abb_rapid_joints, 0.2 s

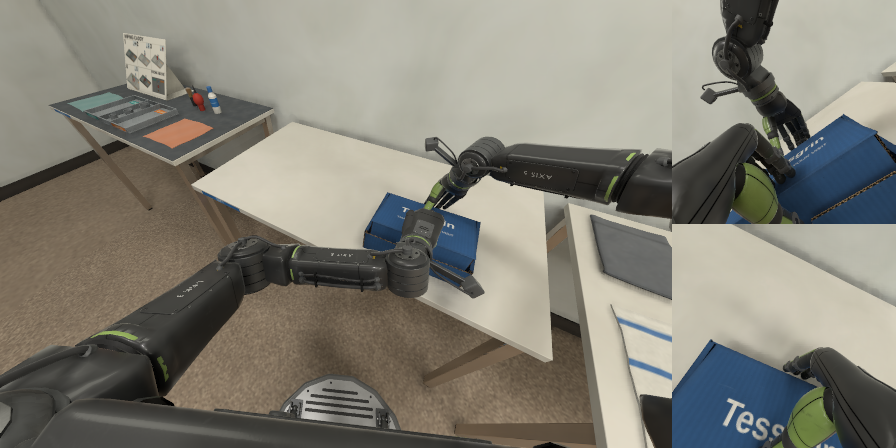R joints 104 39 -121 81 -89 53 -103, 589 -213 894, -18 37 -91, 84 -42 -34, 96, tips 15 -9 123, 21 101 126, 4 107 125, -13 107 122, -28 105 102. L joints 58 0 -83 102 -7 -79 73, 467 -184 925, 50 -22 -84, -77 33 -55, 41, tips 8 4 124, 20 -52 126, 4 -52 124, -13 -51 122, -27 -49 109. Torso joints 387. Base. Head 5 48. Camera 102 5 1354, 66 6 -75, 9 -100 0
T_ROB_R: MoveAbsJ [104.0,38.5,-120.6,81.2,-88.9,53.1,-102.6], vmax, fine, tool0;
T_ROB_R: g_MoveTo 96.0;
T_ROB_R: Set_thumb [15.3,-9.2,123.2];
T_ROB_R: Set_index [21.2,101.2,125.6];
T_ROB_R: Set_middle [3.6,106.5,124.9];
T_ROB_R: Set_ring [-12.5,107.0,121.8];
T_ROB_R: Set_little [-28.1,104.6,102.1];
T_ROB_L: MoveAbsJ [58.4,-0.4,-83.1,101.9,-7.0,-79.2,72.7], vmax, fine, tool0;
T_ROB_L: g_MoveTo 40.9;
T_ROB_L: Set_thumb [8.2,3.9,124.1];
T_ROB_L: Set_index [19.9,-52.2,126.1];
T_ROB_L: Set_middle [3.8,-51.9,124.2];
T_ROB_L: Set_ring [-13.3,-50.5,122.0];
T_ROB_L: Set_little [-27.0,-48.7,109.0];
Set_torso [386.8];
Set_base [0.0,0.0,0.0];
Set_head [5.1,48.1];

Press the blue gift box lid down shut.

T_ROB_R: MoveAbsJ [103.9,38.5,-120.8,81.4,-89.4,52.8,-102.2], vmax, fine, tool0;
T_ROB_R: Set_thumb [15.0,-7.3,123.1];
T_ROB_R: Set_index [21.5,105.4,123.9];
T_ROB_R: Set_middle [3.5,106.6,124.9];
T_ROB_R: Set_little [-28.1,104.8,102.2];
T_ROB_L: Set_thumb [8.2,4.0,124.1];
T_ROB_L: Set_index [20.2,-51.7,125.7];
T_ROB_L: Set_middle [3.8,-51.7,124.6];
T_ROB_L: Set_ring [-13.2,-51.2,122.0];
T_ROB_L: Set_little [-27.0,-48.5,108.9];
Set_base [-0.1,0.0,0.0];
